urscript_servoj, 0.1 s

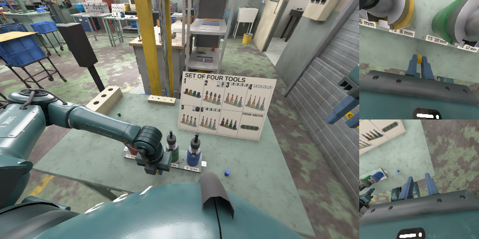R joints 113 68 -90 110 -74 107 -129, 393 -323 1103, 0 -1 -100, -12 -99 1, 31. L joints 76 45 -106 132 -115 79 -88, 285 140 829, 0 0 -100, 0 -100 0, 12. Torso joints 392. Base. Head 12 46. Camera 108 17 1321, 68 14 -72, 21 -98 0
servoj([1.9735, 1.1783, -1.5766, 1.9123, -1.2967, 1.8666, -2.2483]) # right
rq_move(184) # right
servoj([1.3242, 0.7773, -1.8423, 2.3116, -2.0095, 1.3724, -1.5347]) # left
rq_move(227) # left
set_torso([0.392])
set_base([0.000, 0.000, 0.0000])
set_head([0.2080, 0.8011])

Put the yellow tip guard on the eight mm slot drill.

servoj([1.4333, 0.8076, -1.7867, 2.3606, -1.8645, 1.4203, -1.5520]) # left
rq_move(241) # left
set_base([0.000, 0.000, -0.0001])
set_head([0.2064, 0.7995])
